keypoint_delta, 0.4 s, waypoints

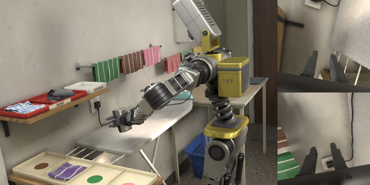R -19 470 1891, -83 17 53, 14 99 -9, 31. L -194 499 1489, -69 28 67, 23 96 -17, 27. Base. Camera 1513, -2 24 97, 99 10 0

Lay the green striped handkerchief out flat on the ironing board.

R484513496503465497490458505 L520513582478449504494445491 B499500500
